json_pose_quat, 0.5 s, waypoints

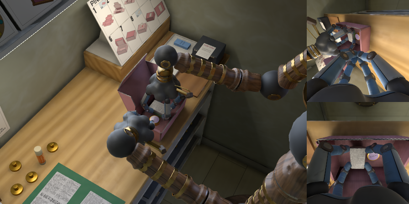R 601 -92 837, 0 -1 -100, 69 73 0, 69, tips 0 -45 177, 41 1 177, 1 43 177, -42 -2 177. L 582 87 934, 21 -71 -67, -64 41 -65, 0, tips 0 7 179, 9 -2 181, 0 -11 179, -10 -2 180. Base. Camera 171 737 1983, 32 -56 -77, -85 -53 4
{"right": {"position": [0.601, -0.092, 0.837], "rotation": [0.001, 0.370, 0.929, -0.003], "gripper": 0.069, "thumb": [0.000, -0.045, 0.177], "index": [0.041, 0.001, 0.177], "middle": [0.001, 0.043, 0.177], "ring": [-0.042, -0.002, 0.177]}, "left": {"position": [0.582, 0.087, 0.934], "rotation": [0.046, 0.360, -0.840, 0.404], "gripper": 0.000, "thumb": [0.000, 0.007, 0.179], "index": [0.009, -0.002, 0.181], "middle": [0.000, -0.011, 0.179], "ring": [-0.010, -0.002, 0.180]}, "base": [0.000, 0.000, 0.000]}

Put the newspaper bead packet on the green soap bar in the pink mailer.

{"right": {"position": [0.600, -0.092, 0.833], "rotation": [-0.001, 0.370, 0.929, -0.003], "gripper": 0.074, "thumb": [0.000, -0.049, 0.178], "index": [0.044, 0.001, 0.177], "middle": [0.001, 0.046, 0.177], "ring": [-0.045, -0.001, 0.177]}, "left": {"position": [0.583, 0.087, 0.934], "rotation": [0.045, 0.360, -0.840, 0.403], "thumb": [0.000, -0.018, 0.163], "index": [-0.028, 0.000, 0.153], "middle": [0.000, 0.023, 0.154], "ring": [0.028, 0.000, 0.153]}, "base": [0.000, 0.000, 0.001]}
